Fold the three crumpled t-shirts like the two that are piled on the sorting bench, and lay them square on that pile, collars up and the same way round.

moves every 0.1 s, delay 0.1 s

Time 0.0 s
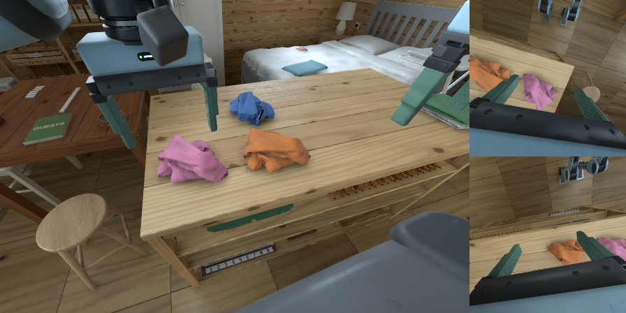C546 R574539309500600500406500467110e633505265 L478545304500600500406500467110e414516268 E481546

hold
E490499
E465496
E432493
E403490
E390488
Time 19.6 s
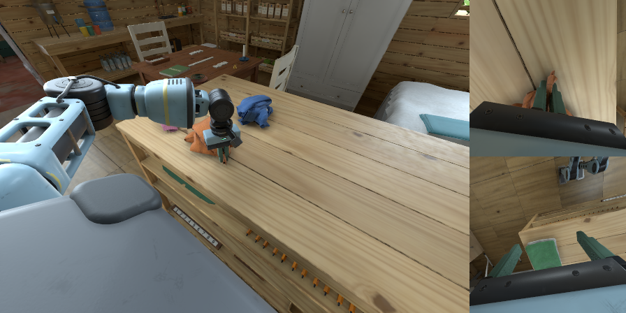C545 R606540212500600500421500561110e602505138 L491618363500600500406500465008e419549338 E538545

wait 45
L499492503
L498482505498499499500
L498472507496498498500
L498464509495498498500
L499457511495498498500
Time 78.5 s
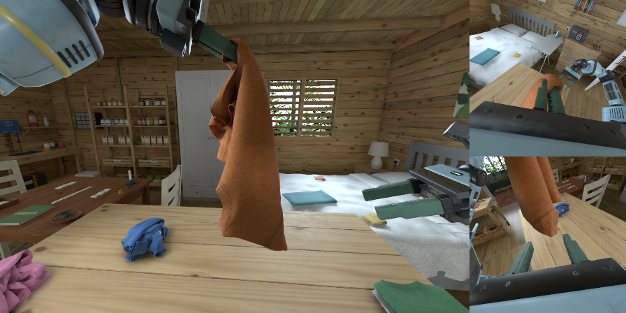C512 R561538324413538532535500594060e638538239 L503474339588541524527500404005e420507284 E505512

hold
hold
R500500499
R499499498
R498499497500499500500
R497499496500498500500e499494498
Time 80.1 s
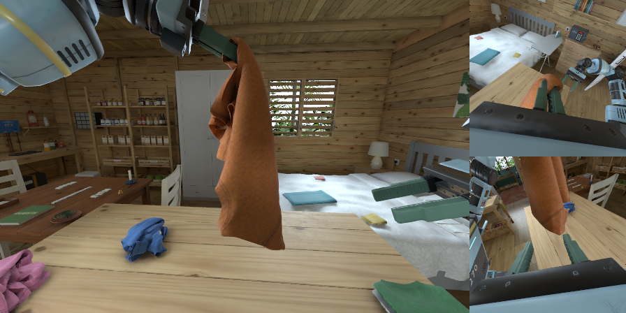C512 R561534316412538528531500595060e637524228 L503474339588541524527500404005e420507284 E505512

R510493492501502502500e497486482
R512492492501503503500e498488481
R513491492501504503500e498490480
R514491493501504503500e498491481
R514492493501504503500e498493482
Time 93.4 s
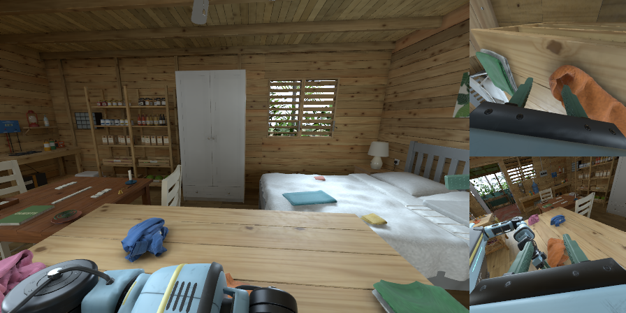C512 R577524307413525543544500590060e635515207 L542609308553582521417547530058e435565303 E505512

L481462501495493507500
L476464500493490510500
L473466500492489511505
L469469501492489512500e494470498
L465471501491489512500
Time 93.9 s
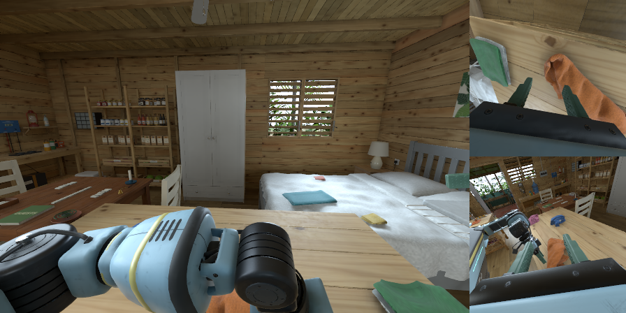C512 R577524307413525543544500590060e635515207 L529590308535592518407534510063e432549302 E505512

L463472501491488512497
L462472502492488512500
L458476502492488512500
L456479501492488512500e482482494
L456483501491489512500
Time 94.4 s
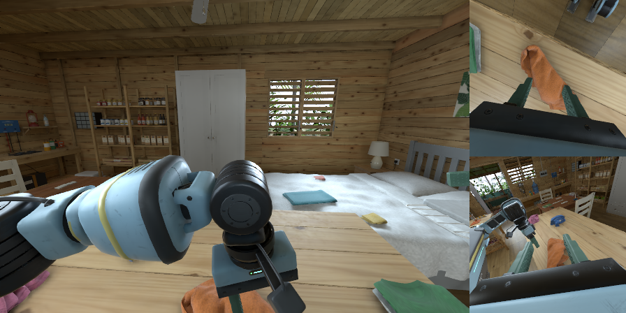C512 R577524307413524543544500590060e635515207 L507576308512599508402513486060e425538300 E505512

L456485501492490511500
L454488502497497508500e472490491
L451488502502504505500e461483485
L448489503504509503500
L448490504505511501500e453497480
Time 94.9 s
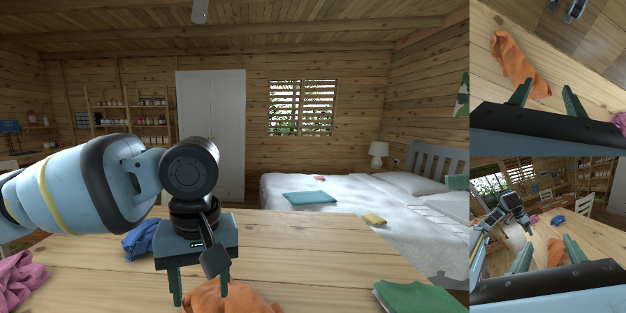C512 R577525307413524543544500590060e635516207 L482570310500600506401501484060e408533294 E505512

L450494504505512501500
L453495503505511501500
L458496501505510501500
L463498500505508501500
L470498501504506501500
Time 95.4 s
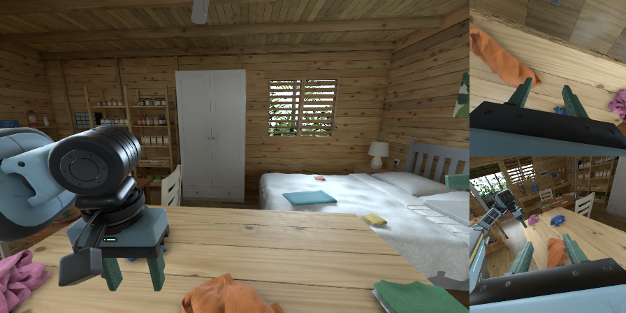C512 R577524307413524543544500590060e635515207 L458567310501599516400500504060e386536282 E505512

L478498501502505500500
L488499501
hold
R500500500 L500500501500500501500
L500500500
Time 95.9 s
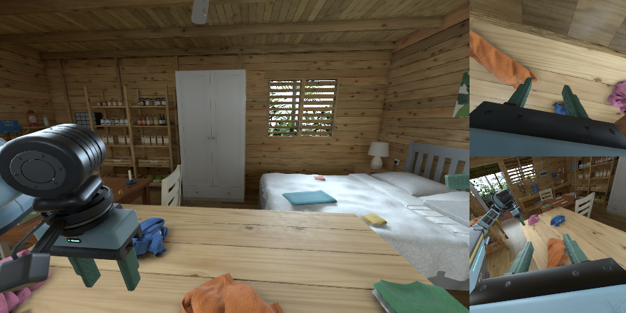C512 R577524307413525543544500590060e635515207 L451566311502598517400500509060e381538279 E505512

E500502
E497518
E493548
E489581
E486605
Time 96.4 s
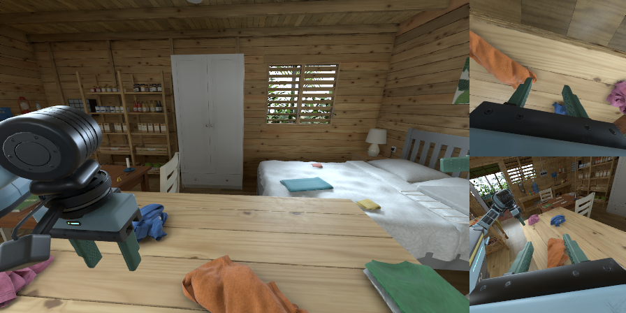C521 R575521309412525541543500591060e635512210 L450563310501598517400500506060e380534276 E504521

E485610
E486596
E491564
hold
hold
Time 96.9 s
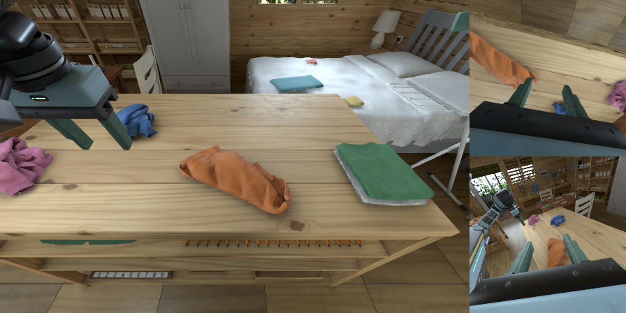C547 R570511316410525536537500593060e636502221 L445553309500598517400500500060e378524272 E500547

hold
hold
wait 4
R502499499500500501500
R505499498500500502500
R508498497501501503500
